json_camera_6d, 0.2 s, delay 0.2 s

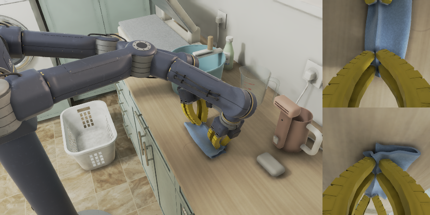R 206 129 974, -10 60 80, -89 31 -34, 2. L 152 60 1059, 26 92 29, -83 37 -42, 1. Camera 740, -7 -78 -63
{"right": {"position": [0.206, 0.129, 0.974], "rotation": [0.446, 0.740, -0.504, -0.890, 0.306, -0.338], "gripper": 0.002}, "left": {"position": [0.152, 0.060, 1.059], "rotation": [0.488, 0.130, -0.863, -0.832, 0.368, -0.415], "gripper": 0.001}}

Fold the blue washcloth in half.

{"right": {"position": [0.206, 0.133, 0.976], "rotation": [0.444, 0.741, -0.504, -0.891, 0.304, -0.338], "gripper": 0.034}, "left": {"position": [0.153, 0.064, 1.063], "rotation": [0.495, 0.126, -0.860, -0.827, 0.373, -0.421], "gripper": 0.035}}
